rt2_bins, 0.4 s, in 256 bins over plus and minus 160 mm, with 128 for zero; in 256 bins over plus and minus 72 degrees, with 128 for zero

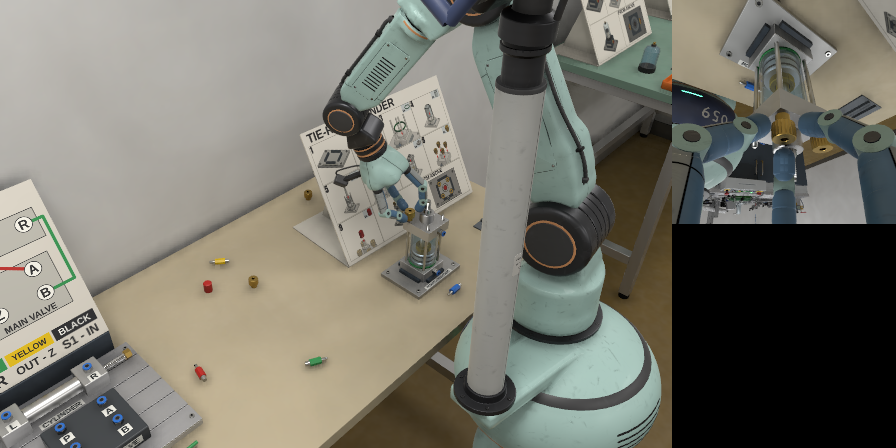R 319 14 166, -28 -38 -88, 30 -91 30, 26, tips 0 -20 146, 18 11 146, -18 11 146. Base. Camera -421 741 916, 64 -47 -61, -60 -80 0

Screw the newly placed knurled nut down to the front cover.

0 128 128 127 162 149 206 207 128 127 129 128 128 128 128 128 128 128 128 128
